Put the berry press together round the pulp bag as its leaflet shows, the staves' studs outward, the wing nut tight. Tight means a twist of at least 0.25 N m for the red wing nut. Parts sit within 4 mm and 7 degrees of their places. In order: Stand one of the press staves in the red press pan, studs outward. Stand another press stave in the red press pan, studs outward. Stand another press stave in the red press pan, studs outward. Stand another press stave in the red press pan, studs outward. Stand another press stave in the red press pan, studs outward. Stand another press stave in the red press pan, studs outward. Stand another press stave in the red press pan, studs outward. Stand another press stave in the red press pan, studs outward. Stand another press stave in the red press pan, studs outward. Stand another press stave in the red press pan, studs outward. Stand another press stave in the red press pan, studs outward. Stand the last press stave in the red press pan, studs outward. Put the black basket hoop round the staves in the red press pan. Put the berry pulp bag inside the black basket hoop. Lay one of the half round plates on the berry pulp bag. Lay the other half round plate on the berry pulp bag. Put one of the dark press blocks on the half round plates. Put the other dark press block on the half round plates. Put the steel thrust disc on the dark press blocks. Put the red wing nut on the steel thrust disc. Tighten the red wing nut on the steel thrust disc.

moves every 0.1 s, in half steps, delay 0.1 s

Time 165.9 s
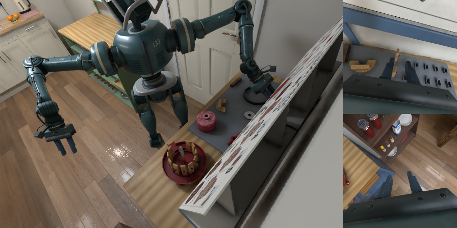C550 R357663342507587451401500486040e316602433 L607682401556562444429500429030e577609495

L529532475
L528532474
L529532472
L529530472
L526528475
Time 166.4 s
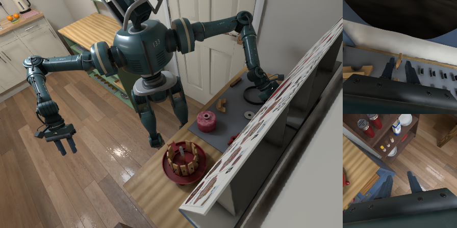C550 R357663342507587451401500486040e316602433 L615690394556562445430500429030e578622490

L522524477
L516520483
L511512488
L505504494
hold
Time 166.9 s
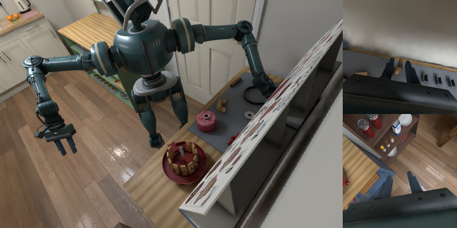C550 R357663342507587451401500486040e316602433 L619695390556562445430500429030e578629487

L500500500
hold
L500502500500500500470
hold
L500500500
hold
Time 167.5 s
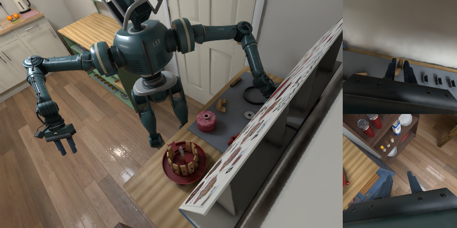C550 R357663342507587451401500486040e316602433 L619696389556562445430500429011e578629487

hold
hold
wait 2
L501494499
L501486499
L501482499
